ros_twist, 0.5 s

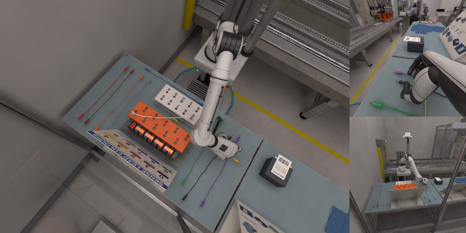R 523 339 41, -55 7 -83, 14 99 0, 13, tips 24 42 154, 25 91 157, 9 61 105, -14 57 94, -30 56 84. Base. Camera 942 165 1113, -32 -14 -94, -54 84 5

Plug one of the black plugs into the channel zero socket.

twist: {linear: {x: -0.029, y: 0.004, z: -0.071}, angular: {x: 0.00, y: 0.00, z: 0.00}}
gripper: {position: 0.013}
thumb: {thumb_x: 0.000, thumb_y: 0.000, thumb_z: 0.000}
index: {index_x: 0.000, index_y: 0.000, index_z: 0.000}
middle: {middle_x: 0.000, middle_y: 0.000, middle_z: 0.000}
ring: {ring_x: 0.000, ring_y: 0.000, ring_z: 0.000}
little: {little_x: 0.000, little_y: 0.000, little_z: 0.000}
cmd_vel: {linear: {x: 0.000, y: 0.000}, angular: {z: 0.000}}
